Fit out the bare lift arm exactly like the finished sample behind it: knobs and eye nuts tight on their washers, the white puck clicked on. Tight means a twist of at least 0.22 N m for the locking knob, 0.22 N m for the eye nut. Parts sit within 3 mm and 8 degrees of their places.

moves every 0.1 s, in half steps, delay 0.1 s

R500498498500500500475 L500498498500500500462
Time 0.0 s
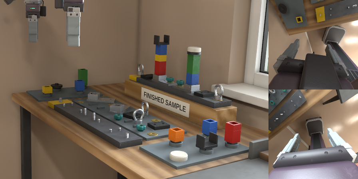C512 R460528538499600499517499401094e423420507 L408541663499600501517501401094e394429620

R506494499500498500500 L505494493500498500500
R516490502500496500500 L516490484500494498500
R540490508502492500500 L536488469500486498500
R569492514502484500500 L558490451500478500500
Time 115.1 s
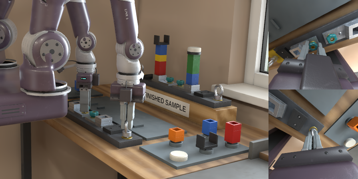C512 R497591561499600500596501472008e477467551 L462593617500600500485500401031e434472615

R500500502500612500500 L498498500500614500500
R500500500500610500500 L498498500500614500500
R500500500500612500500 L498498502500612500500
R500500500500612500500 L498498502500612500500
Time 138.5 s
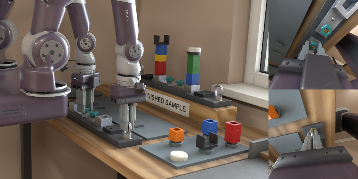C512 R497592561499600500413499450014e479467552 L462594617500600501438501422030e434473615

R498498500
hold
hold
L498498500
L498498500500502500500
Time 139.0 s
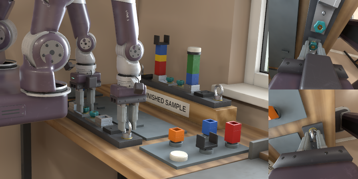C512 R497592561499600500413499451025e479468552 L462594617500600501421500438031e434473615

hold
hold
L498498500500502500514
L498498500500502500512
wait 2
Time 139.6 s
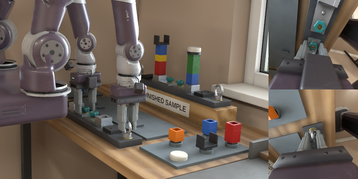C512 R497592561499600500413499451025e479468552 L462594617500600501421500439043e434472615

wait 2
R498494500e496498499 L498496500e502496500
R498484500e496488499 L498486500e502486500
R498472500e498474498 L498472500e498474500
R498460500e493464497 L498458500e492464499
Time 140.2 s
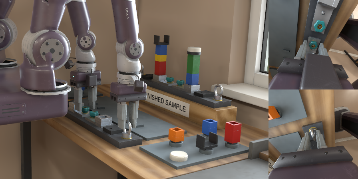C512 R497589561499600500413499451025e478466551 L462592617500600501421500439043e434471615

R498458498e493464495 L498460500e494464499
R498466498e498468498 L498468498e498468500
R498470500e500472500 L498470498e500470500
R498472500e502472502 L498470500e500472500
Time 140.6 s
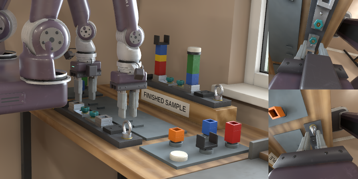C512 R497581561499600500413499451025e477459551 L462584617500600501421500439043e433463615

R498468500e500470500 L498470500e500470500
R498470500e502472500 L498472500e502472500
R498470500e500472500 L498470500e500470500
R498470500e502472500 L500470500e500470500
